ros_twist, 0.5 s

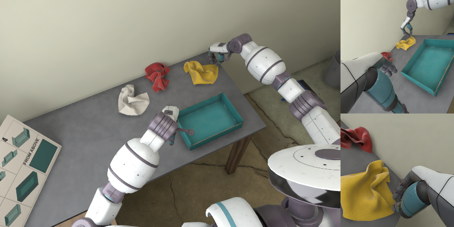R 1019 -168 785, 2 1 -100, 89 45 3, 7, tips 21 44 153, 30 72 155, 6 72 154. L 598 216 953, 0 1 -100, -94 34 0, 111, tips 21 8 154, 30 -123 154, 6 -124 154. Base. Camera 47 354 2007, 51 -12 -85, -29 -96 -4

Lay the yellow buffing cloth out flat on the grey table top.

right_twist: {linear: {x: -0.013, y: 0.024, z: -0.016}, angular: {x: 0.00, y: 0.00, z: -0.01}}
right_gripper: {position: 0.022}
right_thumb: {thumb_x: 0.000, thumb_y: -0.012, thumb_z: 0.000}
right_index: {index_x: 0.000, index_y: 0.014, index_z: 0.000}
right_middle: {middle_x: 0.000, middle_y: 0.014, middle_z: 0.000}
left_twist: {linear: {x: 0.000, y: 0.000, z: 0.000}, angular: {x: 0.00, y: 0.00, z: 0.00}}
left_gripper: {position: 0.111}
left_thumb: {thumb_x: 0.000, thumb_y: 0.000, thumb_z: 0.000}
left_index: {index_x: 0.000, index_y: 0.000, index_z: 0.000}
left_middle: {middle_x: 0.000, middle_y: 0.000, middle_z: 0.000}
cmd_vel: {linear: {x: 0.000, y: 0.000}, angular: {z: 0.000}}
